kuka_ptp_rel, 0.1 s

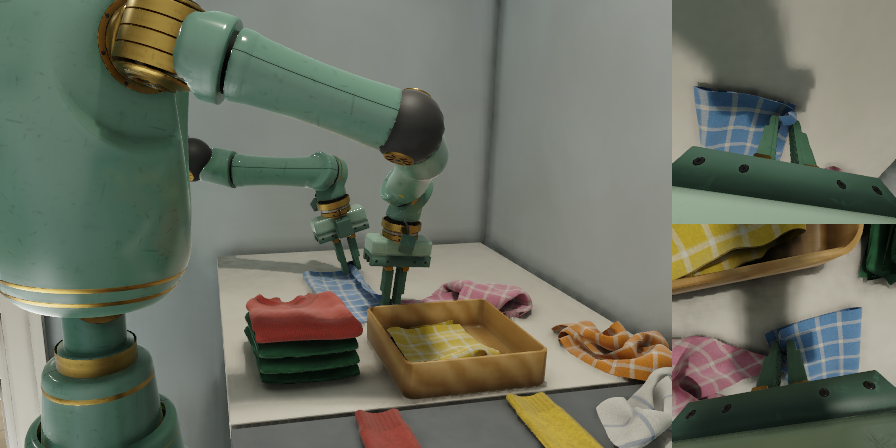R joints 74 37 -101 84 103 -77 3, 463 -201 827, -8 7 -99, -93 36 10, 10. L joints 50 4 -59 67 61 -91 -34, 530 3 829, 23 -13 -96, 90 -35 26, 16. Torso joints 380. Base. Camera -233 -977 1222, 58 78 -24, 81 -59 1

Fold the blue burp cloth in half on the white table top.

R: PTP_REL {A1 0.02, A2 -0.02, A3 0.08, A4 -0.23, A5 0.15, A6 -0.06, A7 -0.24}
R: GRIP(13.0)
L: PTP_REL {A1 0.14, A2 -0.21, A3 0.01, A4 -0.49, A5 -0.02, A6 0.19, A7 -0.24}
L: GRIP(13.4)
